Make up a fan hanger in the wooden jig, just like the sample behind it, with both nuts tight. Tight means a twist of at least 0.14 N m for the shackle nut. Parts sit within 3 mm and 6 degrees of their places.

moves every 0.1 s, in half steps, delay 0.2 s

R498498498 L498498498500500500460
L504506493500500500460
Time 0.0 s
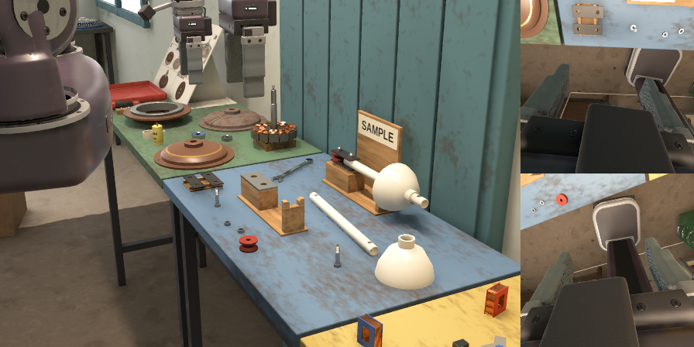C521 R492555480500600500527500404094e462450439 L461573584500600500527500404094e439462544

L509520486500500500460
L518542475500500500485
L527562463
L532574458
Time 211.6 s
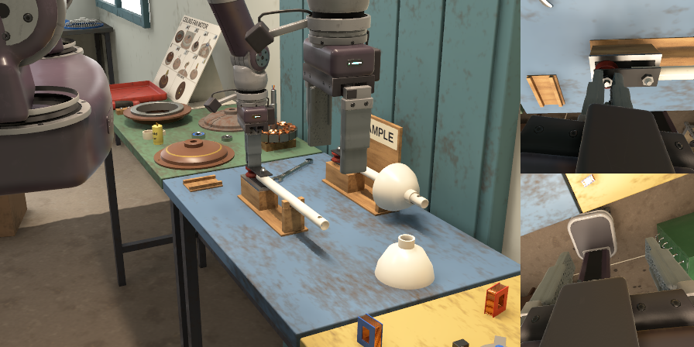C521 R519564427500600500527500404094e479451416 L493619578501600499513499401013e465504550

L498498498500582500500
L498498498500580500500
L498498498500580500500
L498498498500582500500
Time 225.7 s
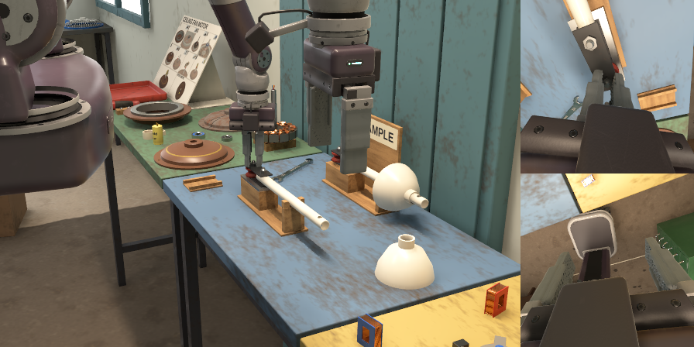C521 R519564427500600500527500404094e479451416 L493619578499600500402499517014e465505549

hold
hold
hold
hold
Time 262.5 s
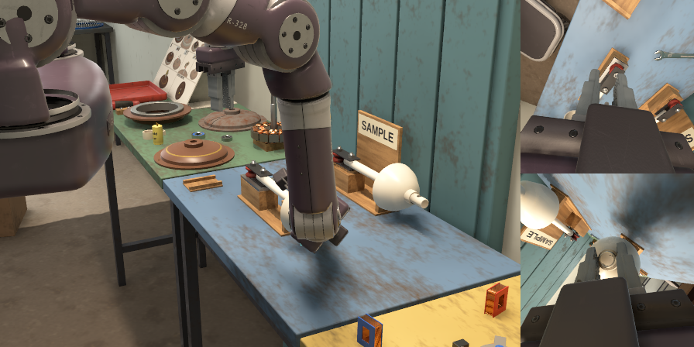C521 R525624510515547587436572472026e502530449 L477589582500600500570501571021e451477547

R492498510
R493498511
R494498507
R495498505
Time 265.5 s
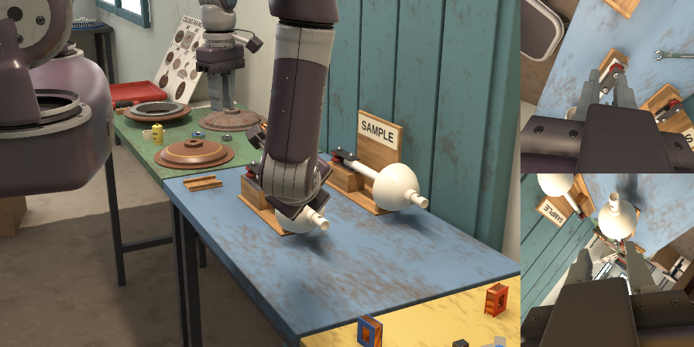C521 R515598488516547587436572472045e506503438 L477589582500600499570501571021e451477547

R489472483
hold
hold
R498498498
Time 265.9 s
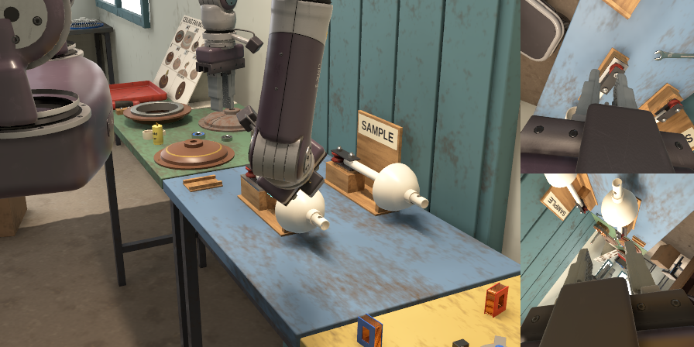C521 R512591484515547587436572472045e505495434 L477589582500600500570501571021e451477547

hold
hold
hold
hold
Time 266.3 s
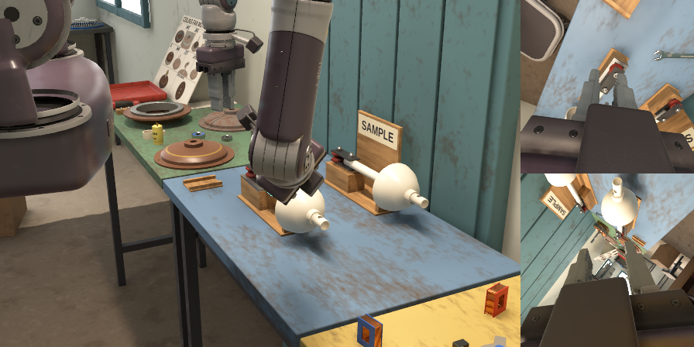C521 R512591484515547587436572472045e505495434 L477589582500600500570501571021e451477547

hold
hold
hold
hold
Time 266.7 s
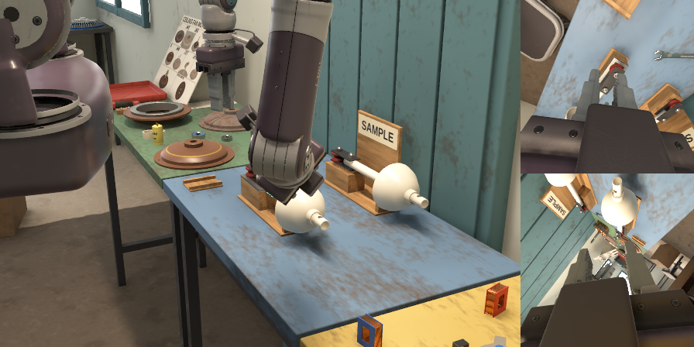C521 R512591484515547587436572472045e505495434 L477589582500600500570501571021e451477547

done
